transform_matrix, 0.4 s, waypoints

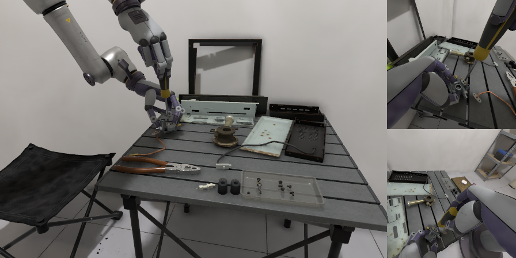R 564 24 187, 26 1 -96, -27 -96 -9, 14, tips 14 35 136, 24 69 139, 6 64 138, -11 28 71. L 602 62 23, -30 -55 -78, -88 48 0, 30, tips 17 -29 136, 24 -73 137, 6 -79 137, -11 -28 70. Camera 145 -487 320, 66 63 -40, 69 -72 -1
right matrix: 0.927 -0.267 0.265 0.564 -0.281 -0.960 0.013 0.024 0.250 -0.086 -0.964 0.187; gripper: 0.014; thumb: 0.014 0.035 0.136; index: 0.024 0.069 0.139; middle: 0.006 0.064 0.138; ring: -0.011 0.028 0.071
left matrix: -0.372 -0.878 -0.300 0.602 -0.687 0.478 -0.547 0.062 0.624 0.003 -0.781 0.023; gripper: 0.030; thumb: 0.017 -0.029 0.136; index: 0.024 -0.073 0.137; middle: 0.006 -0.079 0.137; ring: -0.011 -0.028 0.070

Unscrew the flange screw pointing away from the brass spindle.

right matrix: 0.935 -0.270 0.231 0.568 -0.278 -0.960 0.004 0.025 0.221 -0.068 -0.973 0.188; gripper: 0.000; thumb: 0.017 0.056 0.129; index: 0.023 0.050 0.132; middle: 0.005 0.059 0.136; ring: -0.011 0.027 0.071
left matrix: -0.372 -0.876 -0.306 0.599 -0.682 0.482 -0.550 0.061 0.629 0.004 -0.777 0.018; gripper: 0.015; thumb: 0.014 -0.050 0.130; index: 0.025 -0.068 0.136; middle: 0.004 -0.062 0.131; ring: -0.011 -0.028 0.071
